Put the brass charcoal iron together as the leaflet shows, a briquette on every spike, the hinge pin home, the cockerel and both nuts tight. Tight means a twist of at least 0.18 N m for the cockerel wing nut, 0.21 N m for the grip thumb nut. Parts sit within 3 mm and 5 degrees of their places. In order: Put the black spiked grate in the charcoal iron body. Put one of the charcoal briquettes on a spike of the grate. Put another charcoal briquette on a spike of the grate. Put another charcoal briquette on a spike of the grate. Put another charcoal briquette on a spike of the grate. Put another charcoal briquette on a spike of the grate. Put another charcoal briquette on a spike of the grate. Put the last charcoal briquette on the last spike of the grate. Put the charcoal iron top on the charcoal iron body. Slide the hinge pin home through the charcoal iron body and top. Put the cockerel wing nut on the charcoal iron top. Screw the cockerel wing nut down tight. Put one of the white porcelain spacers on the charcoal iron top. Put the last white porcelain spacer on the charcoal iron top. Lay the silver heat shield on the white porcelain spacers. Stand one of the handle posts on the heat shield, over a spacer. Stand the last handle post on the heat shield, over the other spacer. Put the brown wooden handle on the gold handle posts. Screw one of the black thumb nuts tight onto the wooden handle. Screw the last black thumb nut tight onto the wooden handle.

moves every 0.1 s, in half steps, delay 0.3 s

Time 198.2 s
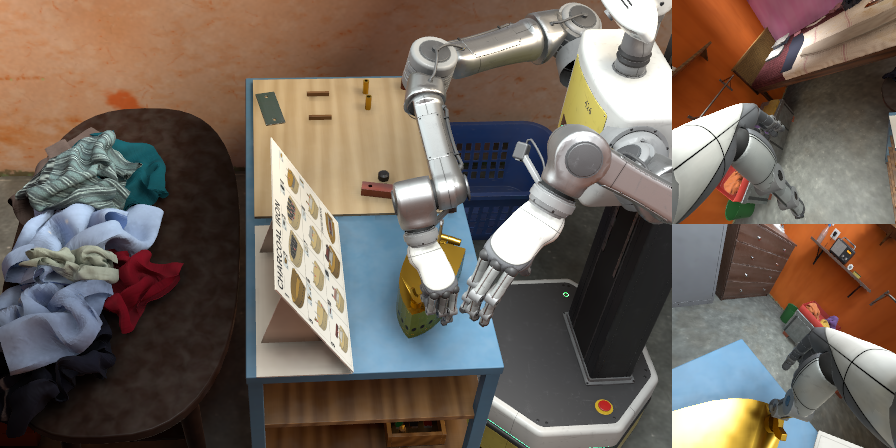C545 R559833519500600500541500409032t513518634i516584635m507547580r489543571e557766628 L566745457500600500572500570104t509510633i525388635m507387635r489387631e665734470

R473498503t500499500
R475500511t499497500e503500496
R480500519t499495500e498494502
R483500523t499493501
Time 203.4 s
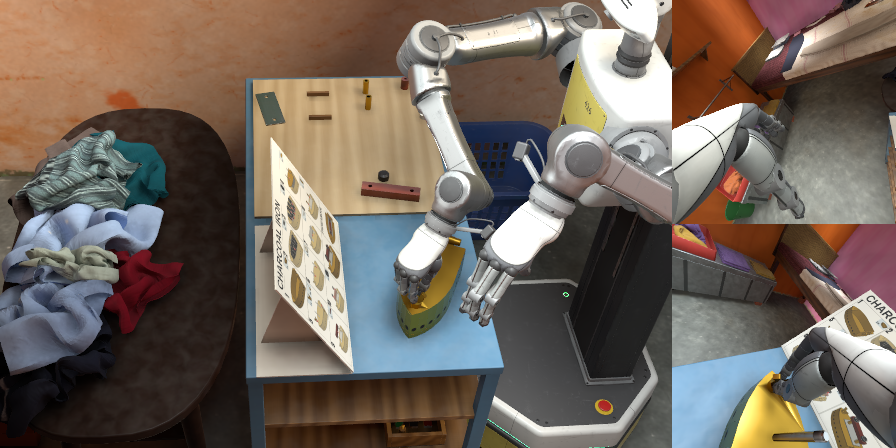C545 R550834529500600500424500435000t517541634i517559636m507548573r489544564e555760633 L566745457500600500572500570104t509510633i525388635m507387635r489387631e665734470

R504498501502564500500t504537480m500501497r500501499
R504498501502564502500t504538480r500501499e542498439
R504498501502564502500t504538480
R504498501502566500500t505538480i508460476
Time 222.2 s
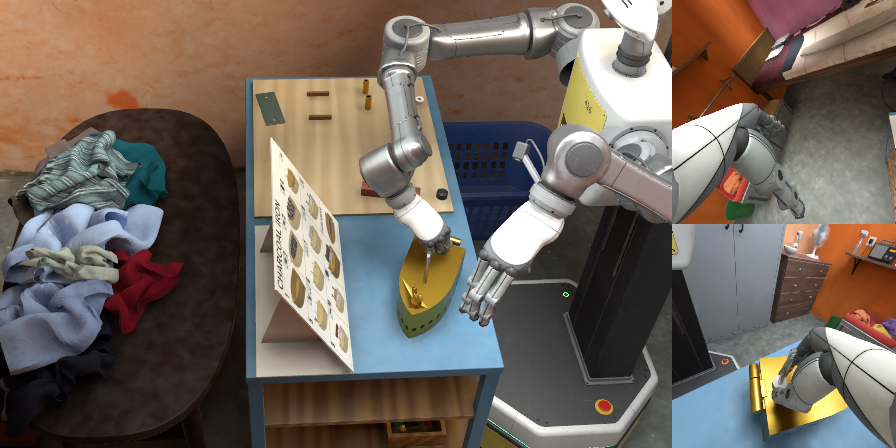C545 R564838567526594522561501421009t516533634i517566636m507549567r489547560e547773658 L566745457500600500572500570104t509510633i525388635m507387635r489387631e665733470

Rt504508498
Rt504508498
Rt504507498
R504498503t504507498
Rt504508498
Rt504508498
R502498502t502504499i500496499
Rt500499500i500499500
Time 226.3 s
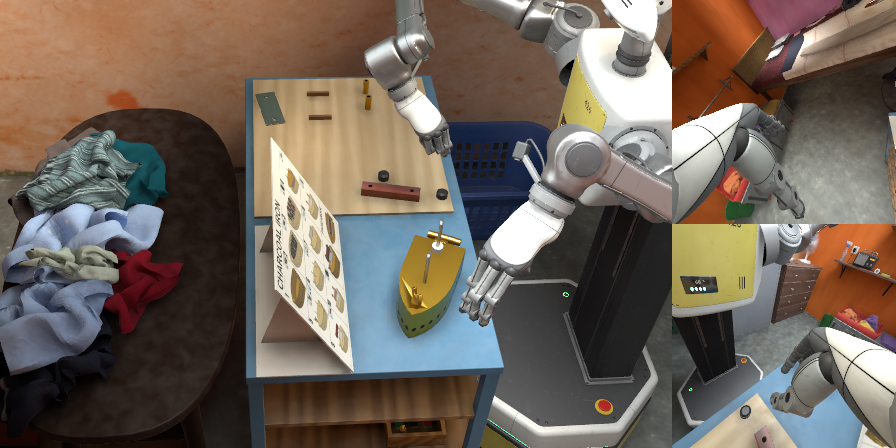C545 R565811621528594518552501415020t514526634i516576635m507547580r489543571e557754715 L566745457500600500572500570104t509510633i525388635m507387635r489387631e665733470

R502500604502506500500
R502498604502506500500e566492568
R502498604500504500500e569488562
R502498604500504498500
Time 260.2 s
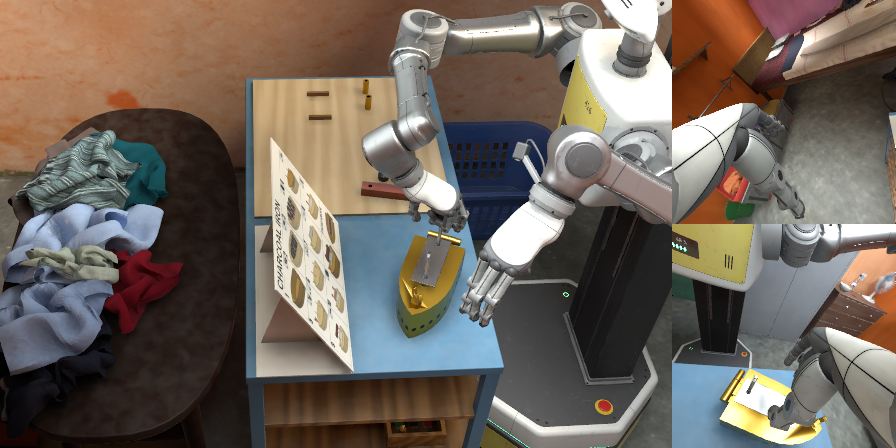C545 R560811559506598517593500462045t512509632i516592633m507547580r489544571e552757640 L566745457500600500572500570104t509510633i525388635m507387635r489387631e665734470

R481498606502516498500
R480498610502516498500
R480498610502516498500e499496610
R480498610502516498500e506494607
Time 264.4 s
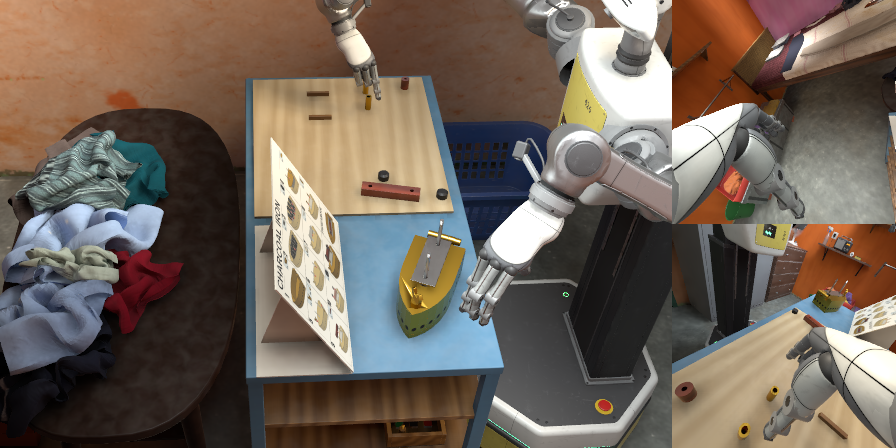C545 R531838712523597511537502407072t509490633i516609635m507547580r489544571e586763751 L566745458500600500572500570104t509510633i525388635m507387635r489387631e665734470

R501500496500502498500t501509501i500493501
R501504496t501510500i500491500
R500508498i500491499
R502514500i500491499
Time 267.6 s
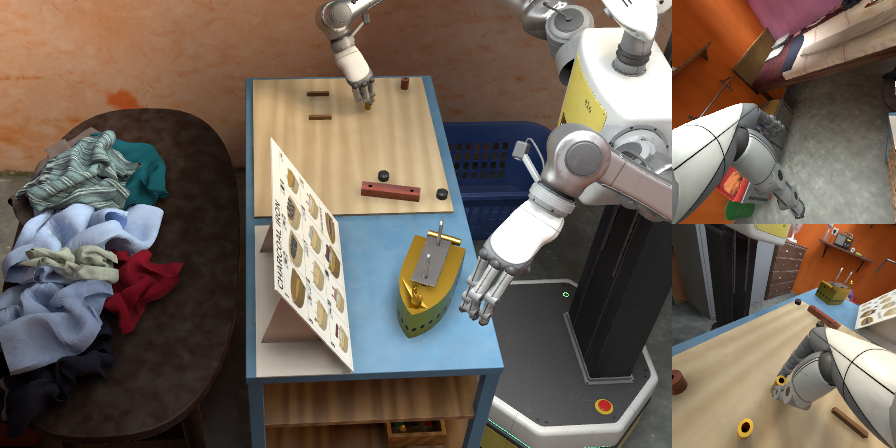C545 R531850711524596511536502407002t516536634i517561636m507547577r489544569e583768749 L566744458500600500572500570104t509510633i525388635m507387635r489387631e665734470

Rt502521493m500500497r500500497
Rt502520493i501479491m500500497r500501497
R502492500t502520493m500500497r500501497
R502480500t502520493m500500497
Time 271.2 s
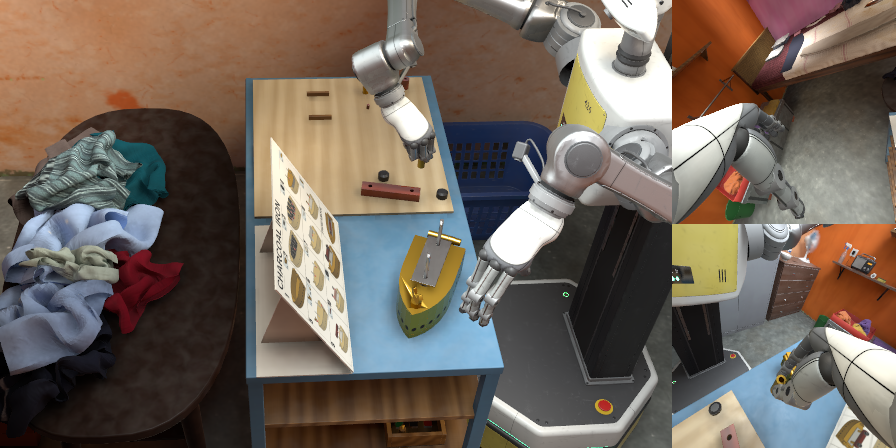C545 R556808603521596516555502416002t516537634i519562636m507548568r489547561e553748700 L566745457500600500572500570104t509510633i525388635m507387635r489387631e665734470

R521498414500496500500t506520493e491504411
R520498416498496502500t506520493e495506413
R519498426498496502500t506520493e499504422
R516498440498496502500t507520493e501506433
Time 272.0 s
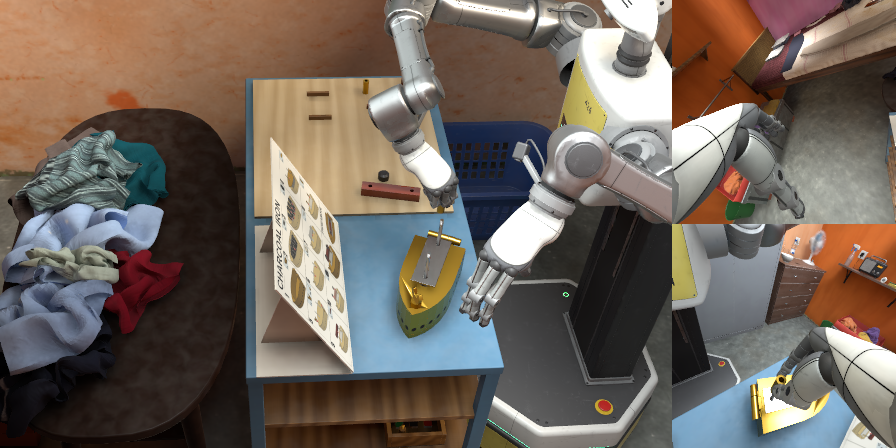C545 R563808570520596518560502420002t516537634i519562636m507548568r489547561e549749666 L566745457500600500572500570104t509510633i525388635m507387635r489387631e665734470

Rt507520493
Rt507520493
Rt507520493i499478491
Rt508520493
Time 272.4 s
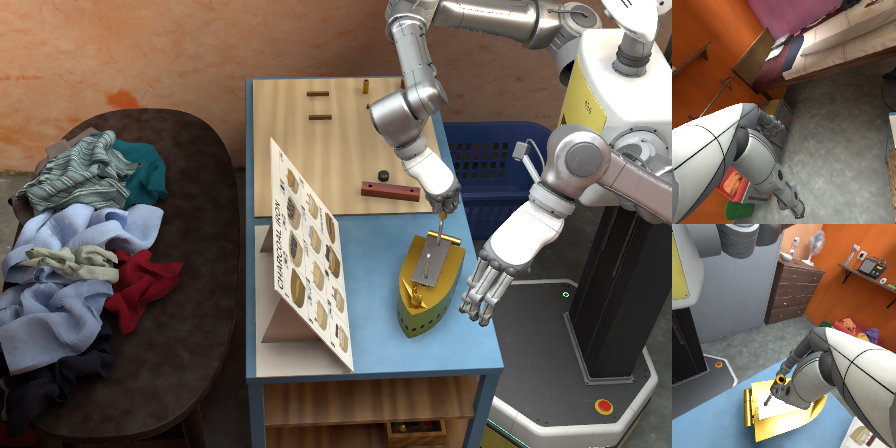C545 R564808567520597517560502420002t516537634i521562636m507548568r489547561e549749662 L566745457500600500572500570104t509510633i525388635m507387635r489387631e665734470

Rt508520493i500479491
R501498504t508520493i503480492
Rt508520493
Rt508520493
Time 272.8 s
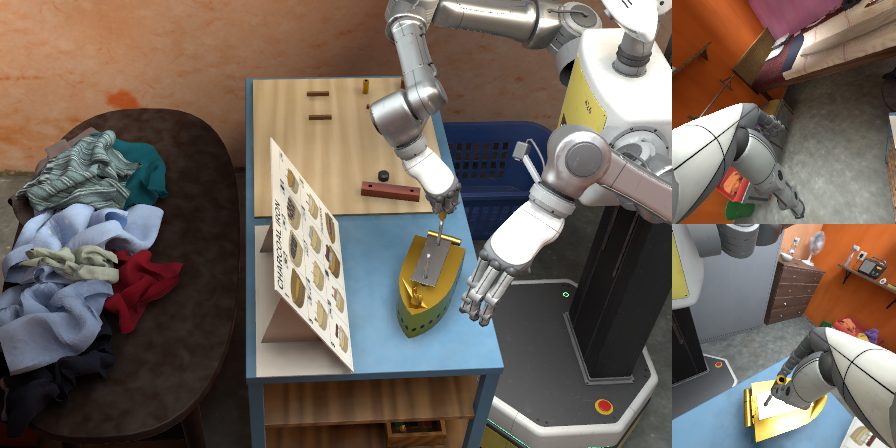C545 R564808567520597517560502420002t516537634i517562636m507548568r489547561e549749662 L566745457500600500572500570104t509510633i525388635m507387635r489387631e665734470

Rt508520493
Rt508520493i502479491
R502500502498498500500t508520493
R502502502494498497500t509520493
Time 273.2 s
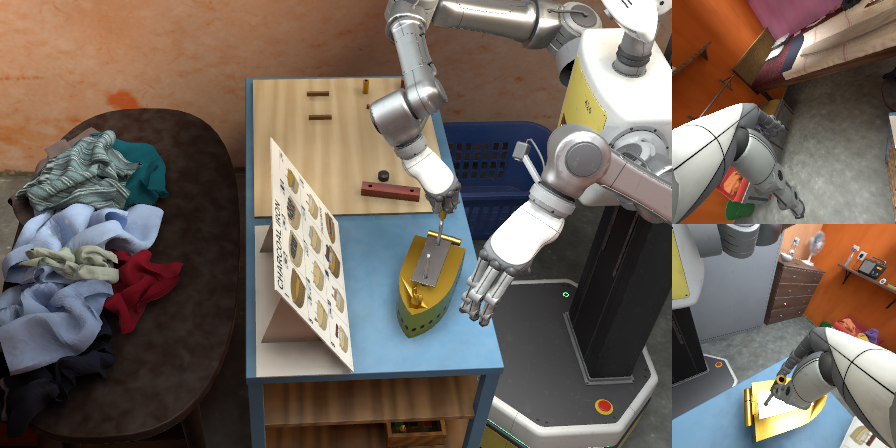C545 R564808567520597517560502420002t516537634i519562636m507548568r489547561e549749662 L566745457500600500572500570104t509510633i525388635m507387635r489387631e665734470

R501504504491500494500t509520493i504480492
R501508504t509520493
R502510502t509520493
R504510501t508520493i501479491
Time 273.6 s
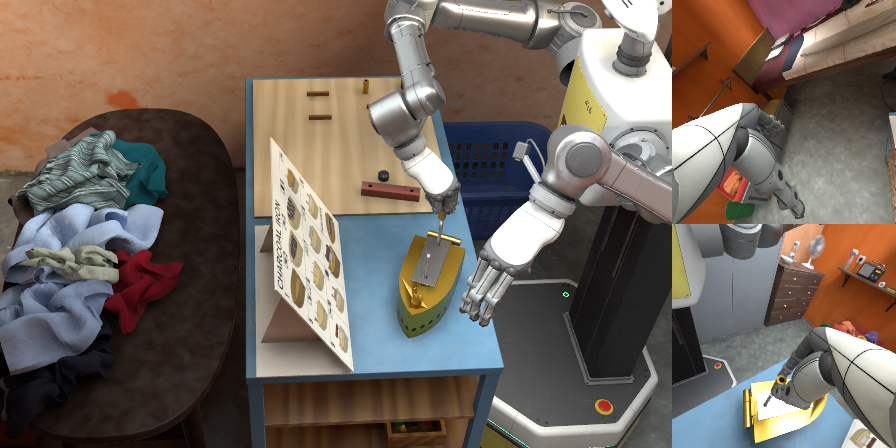C545 R564809567521597515561499420002t516537634i517562636m507548568r489547561e548750663 L566745457500600500572500570104t509510633i525388635m507387635r489387631e665734470

R504508503t509520493
Rt509520493
R502500502498500500500t509520493i503480492
R502498502t509520493
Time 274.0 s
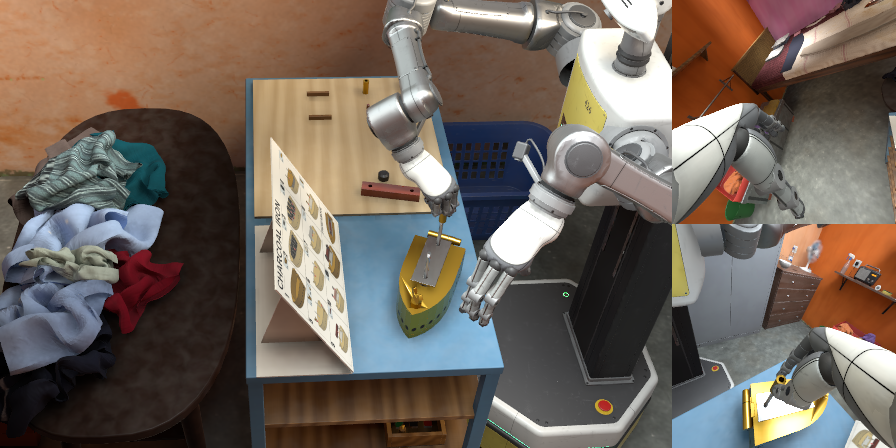C545 R564811567522597513560497420002t516537634i518562636m507548568r489547561e548753664 L566745457500600500572500570104t509510633i525388635m507387635r489387631e665734470

Rt509520493
R502498502t509520493
R502506502t509520493e501498494
R502516502t509520493
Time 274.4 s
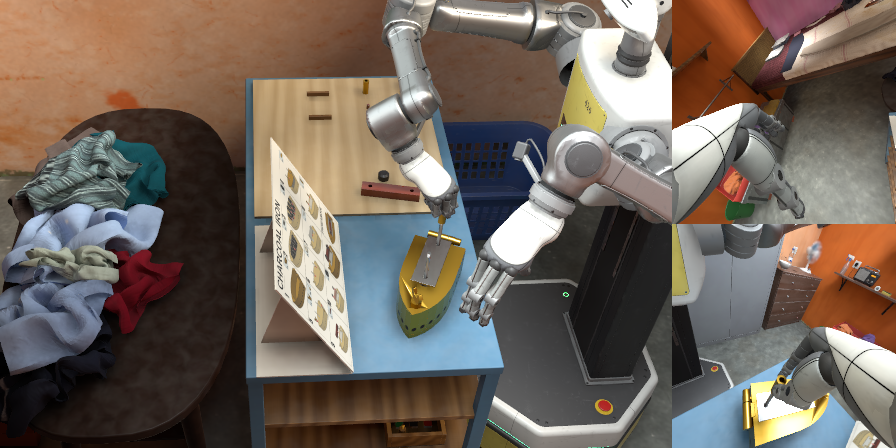C545 R564811567523597512560496420002t516537634i517562636m507548568r489547561e548754665 L566745457500600500572500570104t509510633i525388635m507387635r489387631e665734470

R502532502t509520493
R502548502t509520493
R502558502t509520493
R504558503t509520493e497530493
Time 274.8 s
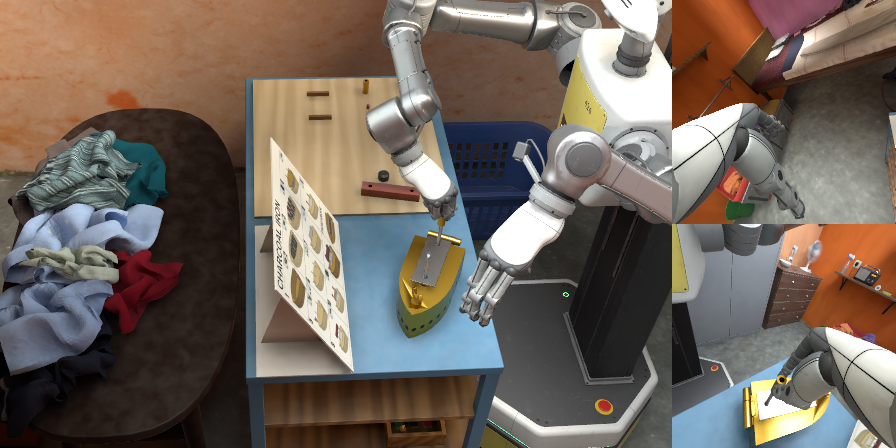C545 R564814567523597512560496420002t516537634i517562636m507548568r489547561e548754664 L566745457500600500572500570104t509510633i525388635m507387635r489387631e665734470

R504544503t509520493e498524491
R502528502t509520493
R502512502t509520493
R502502502t509520493
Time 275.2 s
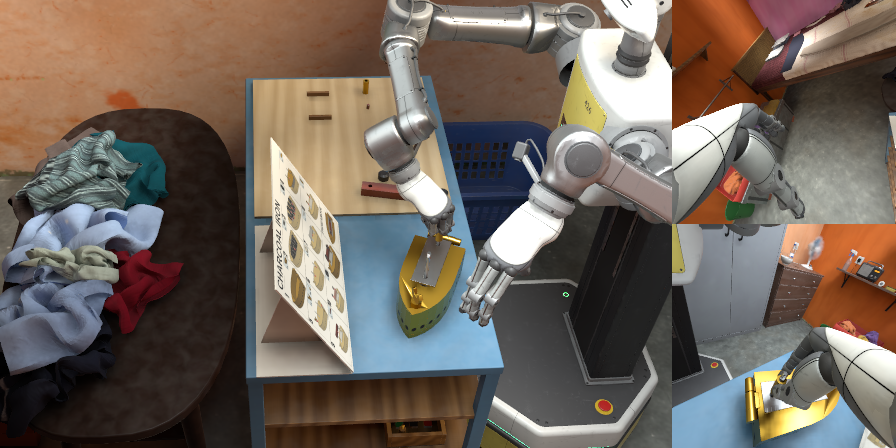C545 R564826567523597512560496420002t516537634i517562636m507548568r489547561e547761664 L566745457500600500572500570104t509510633i525388635m507387635r489387631e665734470

Rt509520493
Rt509520493
Rt507516495i503484494
Rt503506498i501494498
Rt500499500i500501500
hold
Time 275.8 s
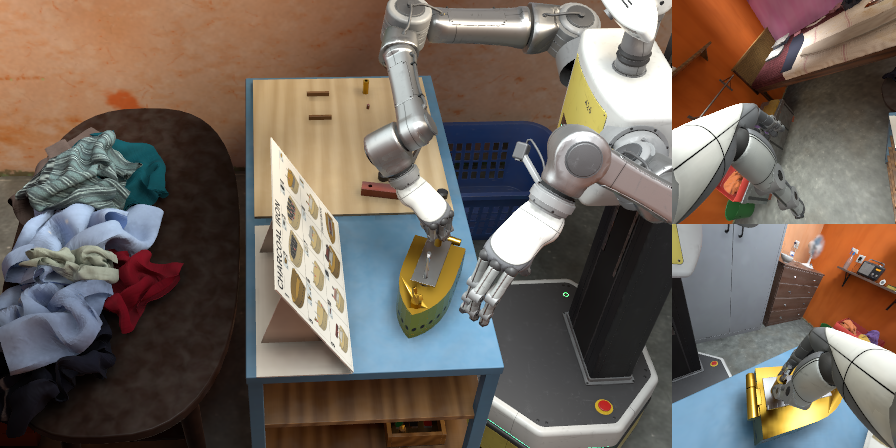C545 R564828567523597512560496420002t516537634i517562636m507548568r489547561e547763663 L566745457500600500572500570104t509510633i525388635m507387635r489387631e665734470

hold
Rt500499500i500501500
Rt500498500i500502500
Rt499494500i499508499m500500502r500499503
Rt499493500i499508499m500497504r500498506
Rt499496500m500499507r500497507
Rt500499500i500502500m500500504r500499506
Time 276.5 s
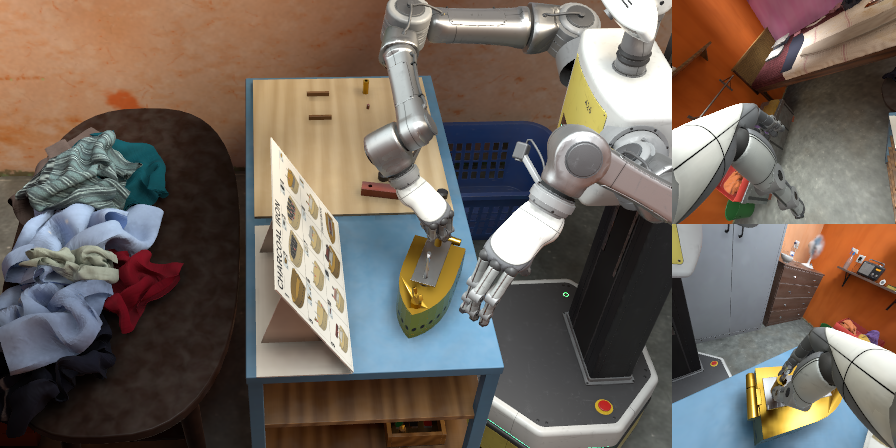C545 R564828567523597512560496420006t516534634i517565636m507548568r489547561e547763663 L566745457500600500572500570104t509510633i525388635m507387635r489387631e665734470

Rt500501500m500500503r500499504
Ri500499500m499500502r500500503
R502486502t500501500m499500502
R502472502m500500502r500500501
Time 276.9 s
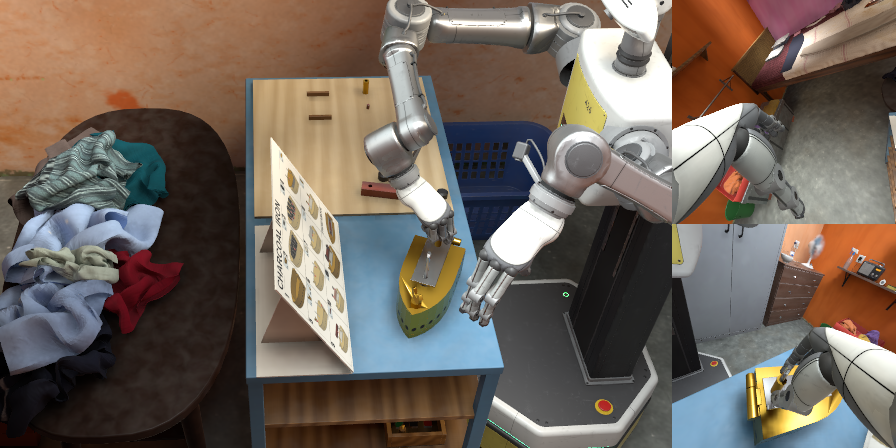C545 R564828567523597512560496420015t515528634i516573635m507547574r489544568e547763663 L566745457500600500572500570104t509510633i525388635m507387635r489387631e665734470

R502450502m500500502
R504432503m500500502e504462499
R503432505m500500503
R502442509
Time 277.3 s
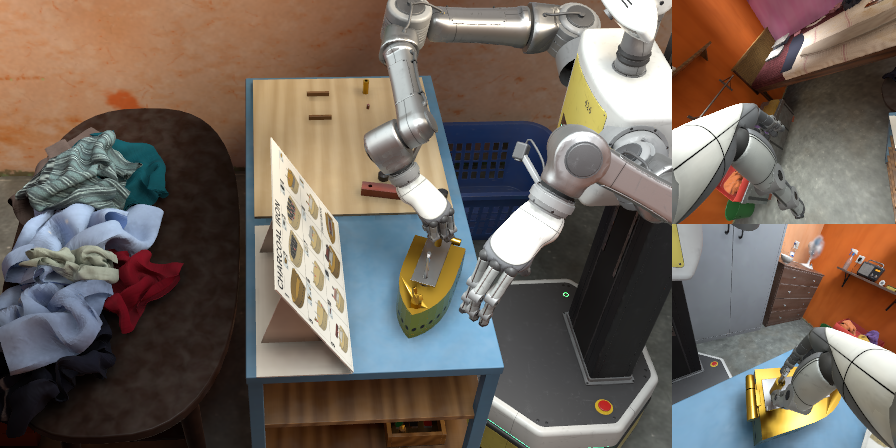C545 R564826567523597512560496420014t515529634i516572635m507546576r489544571e547762664 L566745457500600500572500570104t509510633i525388635m507387635r489387631e665734470

R498462522500502500500m500501502
R493480537502504500500
R489492557502506500500e501490549
R488498573500508500500e501492565
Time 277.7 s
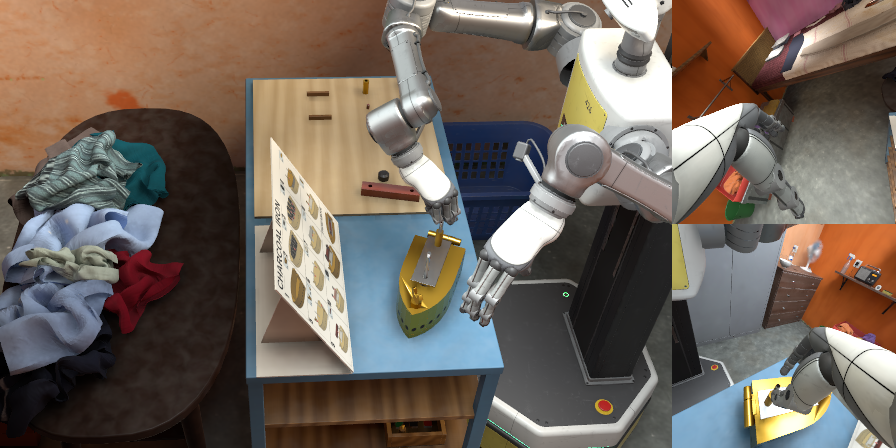C545 R564813568522597512560496420013t515529634i516572635m507546579r489544571e547754665 L567745457500600500572500570104t509510633i525388635m507387635r489387631e665733470

R485498585500510500500e505494580
R484498591500510498500e510494585
R482498594502510498500
R482500594502510498500
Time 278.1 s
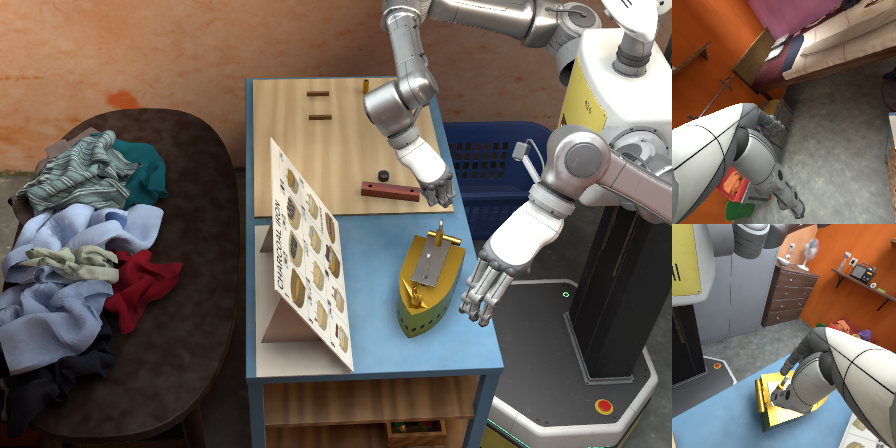C545 R562811578522597512557497418014t515529634i516572635m507547580r489544571e548751677 L566745457500600500572500570104t509510633i525388635m507387635r489387631e665734470

R482498594502508500500
R482498594502508500500e525500580
R482498594502510500500e530494577
R484500593502510500500e532496574
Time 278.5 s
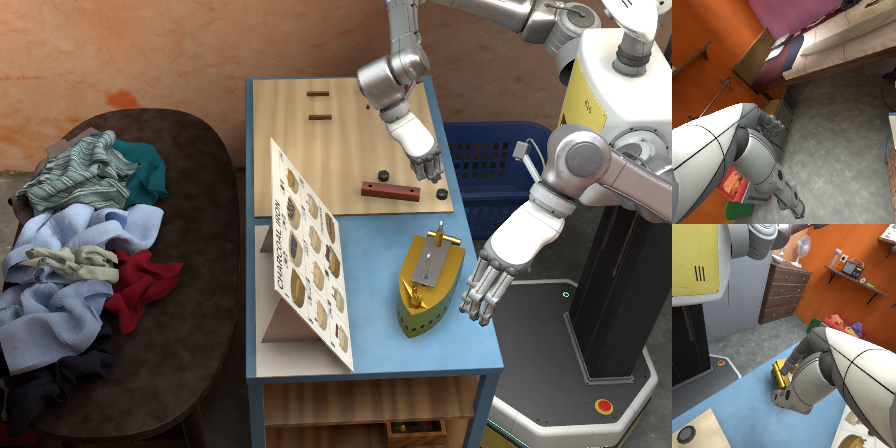C545 R558811597524597510550497414014t515529634i516572635m507547580r489544571e551751696 L566745457500600500572500570104t509510633i525388635m507387635r489387631e665734470

R484500593502510498500e535502572
R482498594502510498500e538502568
R480498594502510500500e540500565
R482498594502508500500e543502563
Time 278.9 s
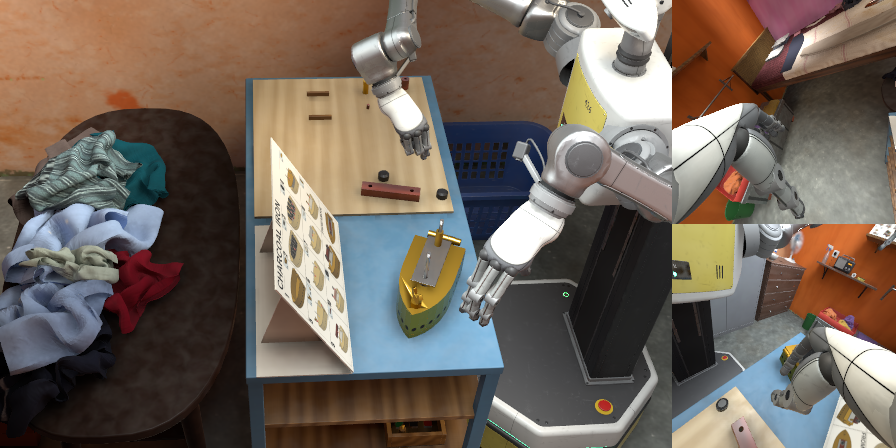C545 R554811616524597509544497410014t515529634i516572635m507547580r489544571e557750714 L566745457500600500572500570104t509510633i525388635m507387635r489387631e665733470

R484498593502508500500e544500557
R482498594502510500500e545500554
R482500592502510500500e543502549
R482498594502510498500e544498545
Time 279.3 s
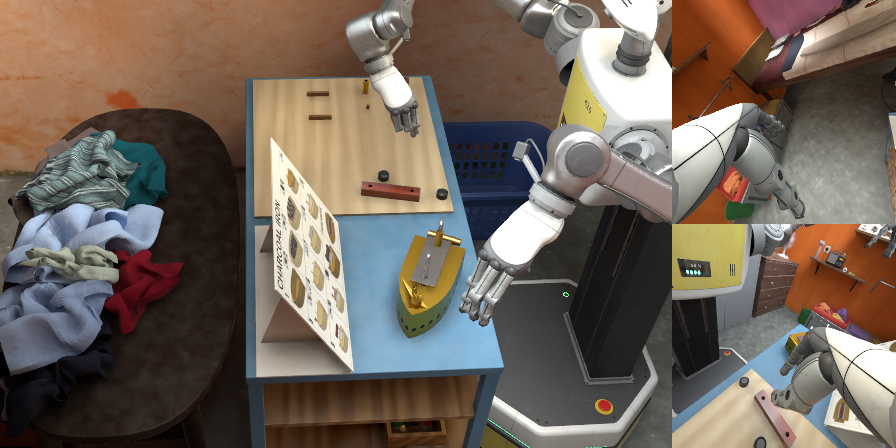C545 R549811636525597508537498407014t515529634i516572635m507547580r489544571e567750729 L566745457500600500572500570104t509510633i525388635m507387635r489387631e665734470

R482500594502510498500
R482498594502510500500
R482498592502508500500
R482498594502508500500
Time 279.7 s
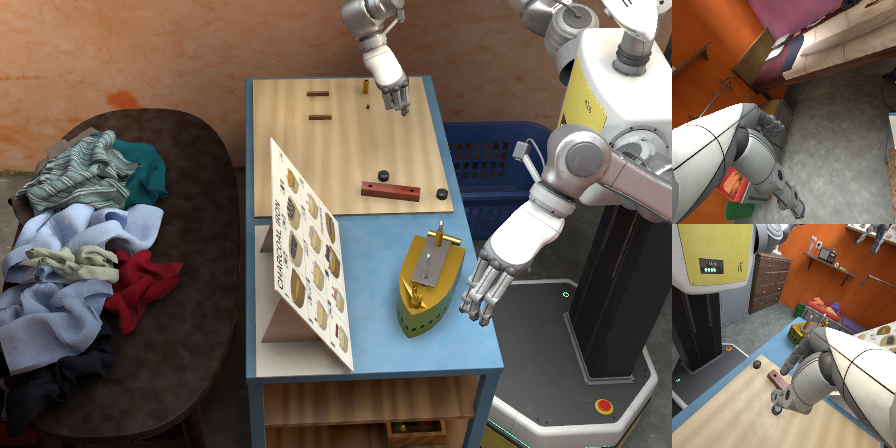C545 R546811655525597506530498405014t515529634i516572635m507547580r489544571e577750740 L566745457500600500572500570104t509510633i525388635m507387635r489387631e665734470

R482500592502510500500e532496523
R482500592502510500500
R482498592502510500500
R482502592502510500500
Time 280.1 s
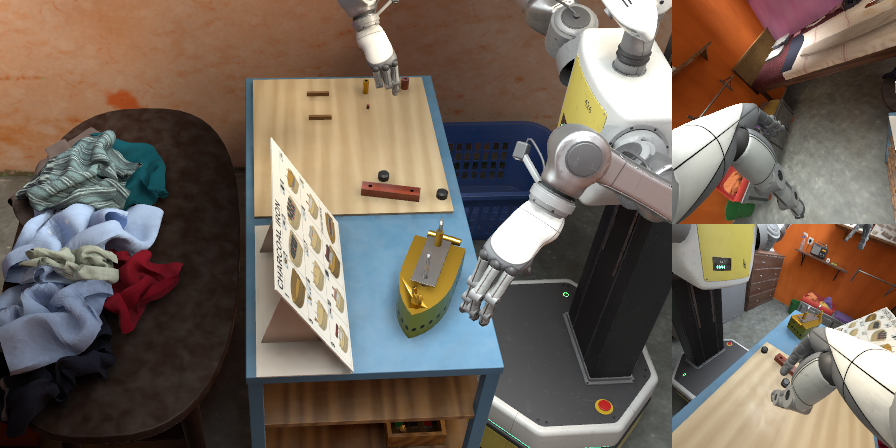C545 R541811674526597505524499403014t515529634i516572635m507547580r489544571e586750749 L566745458500600500572500570104t509510633i525388635m507387635r489387631e665734470

R482512592504510501500
R482524592504510501500
R482542592502508500500e507514507
R482554592502508500500e499516504
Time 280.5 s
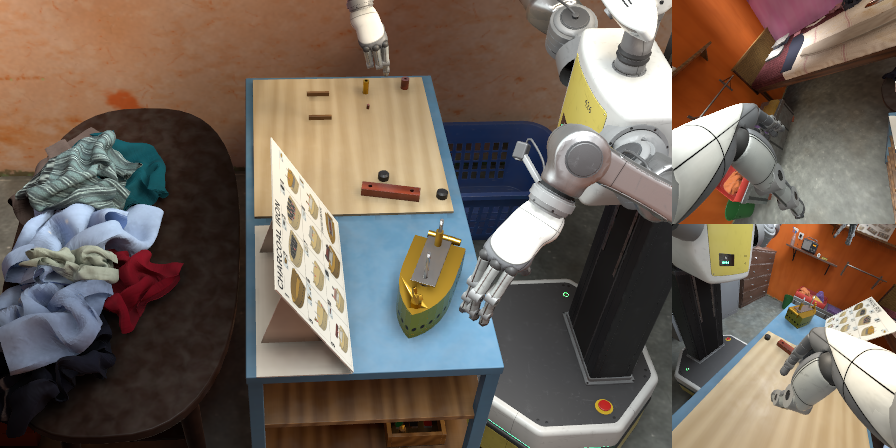C545 R537811694526597503516499401014t515529634i516572635m507547580r489544571e594750753 L566745458500600500572500570104t509510633i525388635m507387635r489387631e665734470

R483564586502510500500
R484572582502510500500
R487576569502506500500
R492572551502504500500
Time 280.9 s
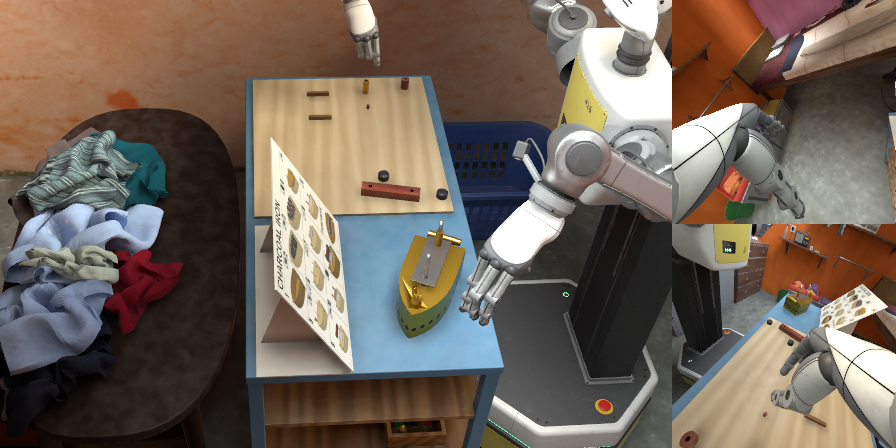C545 R533819713526597502509500400014t515529634i516572635m507547580r489544571e596753756 L566744458500600500572500570104t509510633i525388635m507387635r489387631e665734470

R496562530
R497550516502502502500
R499534504
R502520502e493502495
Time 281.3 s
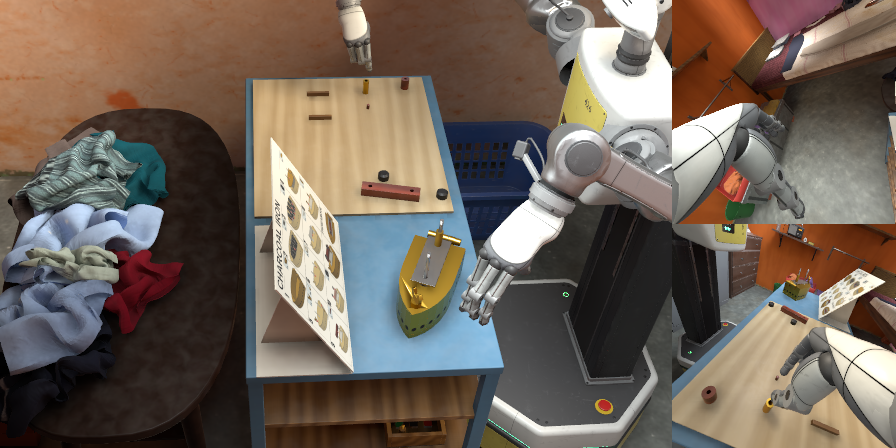C545 R530834728527596501504500400014t515529634i516572635m507547580r489544571e594760756 L566744458500600500572500570104t509510633i525388635m507387635r489387631e665734470

R502508500e495496495
R502502498502500500500e494500497
R502500498
hold
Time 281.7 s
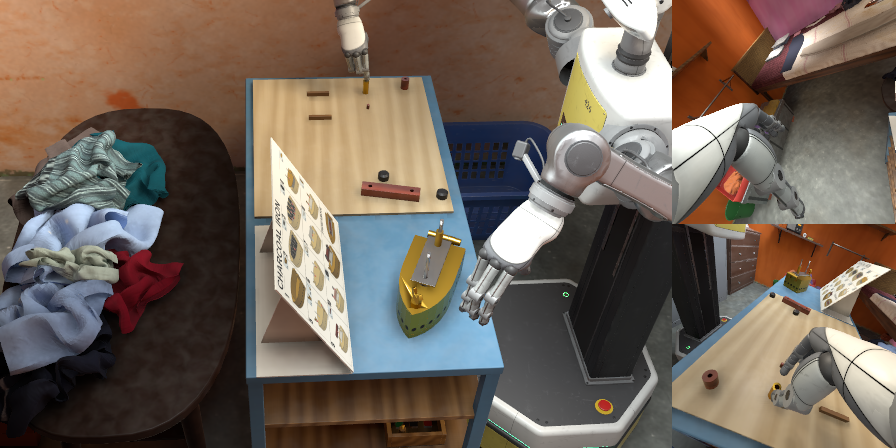C545 R530842730526597501503501400014t515529634i516572635m507547580r489544571e593763755 L566744458500600500572500570104t509510633i525388635m507387635r489387631e665734470

hold
hold
hold
R502498498
hold
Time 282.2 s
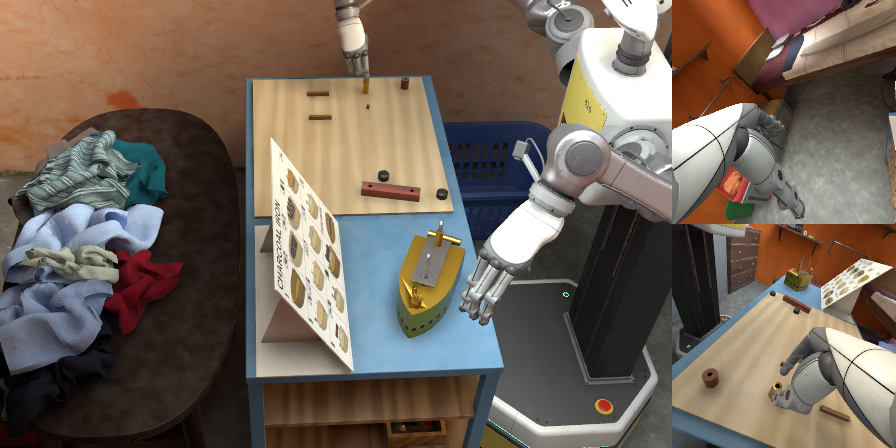C545 R530843730526597502503501400014t515529634i516572635m507547580r489544571e592763755 L566744458500600500572500570104t509510633i525388635m507387635r489387631e665734470

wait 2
R502512500t500499500i500501500
R500526498
R500534498
R500530498500502502500
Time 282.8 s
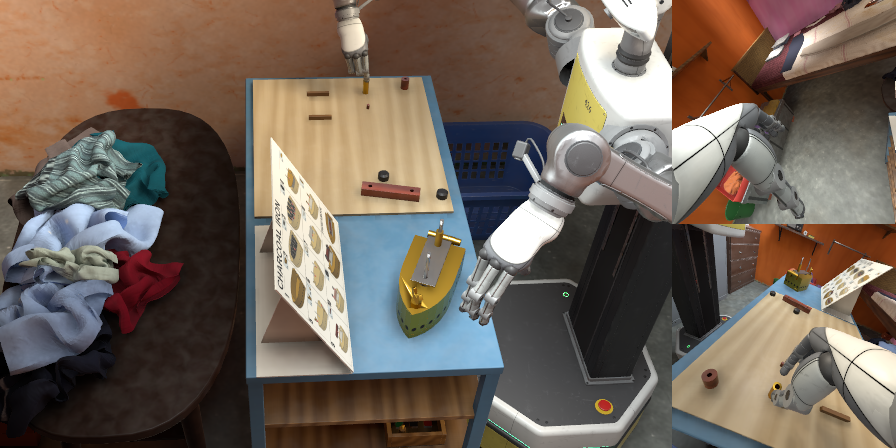C545 R530843730526597502503501400014t515529634i516572635m507547580r489544571e592763755 L566744458500600500572500570104t509510633i525388635m507387635r489387631e665734470

R502518500
R504506501
hold
hold
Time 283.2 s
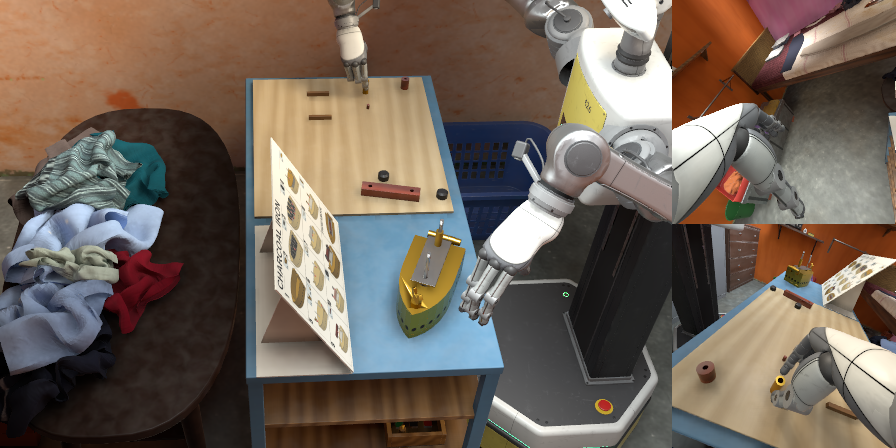C545 R530850729526597502502501400015t515528634i517573635m507547580r489544571e591766755 L566745458500600500572500570104t509510633i525388635m507387635r489387631e665734470

Rt501502500i500499500
Rt501505500i500495500
Rt501505500
Rt501505500i500495500
Rt501504500i500495500
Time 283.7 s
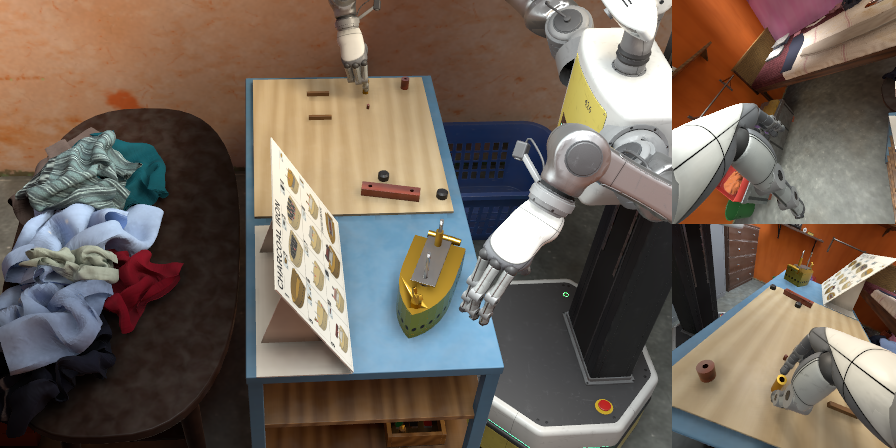C545 R530850729526597502502501400014t515530634i517572635m507547580r489544571e591766755 L566744458500600500572500570104t509510633i525388635m507387635r489387631e665734470

Rt500504500i500495500
Rt501504500i501495500
Rt500503499i501496499
Rt501511496i502489496m500500497r500500498
